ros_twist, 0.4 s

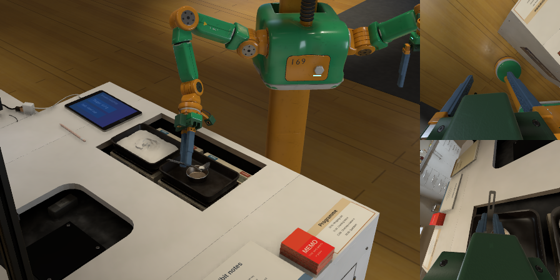R 387 -384 59, 79 -10 -61, -55 -57 -61, 13. L 346 252 277, 0 0 -100, 0 -100 0, 80. Camera 1636 -382 953, -83 4 -55, 5 100 0

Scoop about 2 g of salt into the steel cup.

right_twist: {linear: {x: -0.012, y: -0.020, z: -0.017}, angular: {x: 0.38, y: -0.18, z: -0.01}}
right_gripper: {position: 0.008}
left_twist: {linear: {x: -0.001, y: -0.001, z: 0.000}, angular: {x: 0.00, y: 0.00, z: 0.00}}
left_gripper: {position: 0.080}
